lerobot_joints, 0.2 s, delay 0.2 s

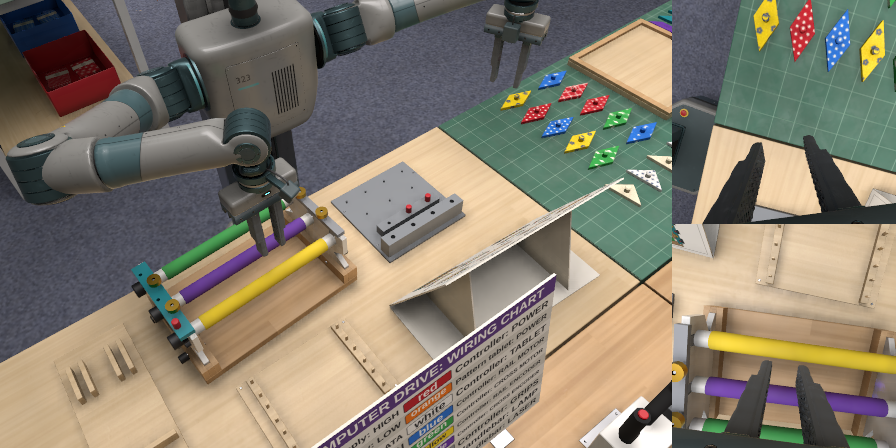R joints 117 39 -95 104 -67 97 57, 556 -196 1065, 0 -1 -100, 15 -99 1, 28. L joints 121 83 -89 117 109 -116 -21, 397 499 1060, 0 0 -100, 87 50 0, 45. Torso joints 603. Base. Camera 1224 -378 1902, -58 28 -76, 49 87 -6
{"right_j1.pos": 117.0, "right_j2.pos": 39.3, "right_j3.pos": -95.1, "right_j4.pos": 104.4, "right_j5.pos": -67.3, "right_j6.pos": 96.6, "right_j7.pos": 56.7, "right_grip.pos": 22, "left_j1.pos": 121.3, "left_j2.pos": 82.9, "left_j3.pos": -89.2, "left_j4.pos": 117.2, "left_j5.pos": 109.4, "left_j6.pos": -116.1, "left_j7.pos": -21.3, "left_grip.pos": 35, "t1.pos": 602.7, "forward.pos": 0.0, "left.pos": 0.0, "turn_left.pos": 0.0}

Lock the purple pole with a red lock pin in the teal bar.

{"right_j1.pos": 117.0, "right_j2.pos": 27.7, "right_j3.pos": -93.8, "right_j4.pos": 104.1, "right_j5.pos": -65.1, "right_j6.pos": 92.7, "right_j7.pos": 67.5, "right_grip.pos": 22, "left_j1.pos": 121.3, "left_j2.pos": 82.9, "left_j3.pos": -89.2, "left_j4.pos": 117.2, "left_j5.pos": 109.4, "left_j6.pos": -116.1, "left_j7.pos": -21.3, "left_grip.pos": 35, "t1.pos": 602.2, "forward.pos": 0.0, "left.pos": 0.2, "turn_left.pos": 0.0}
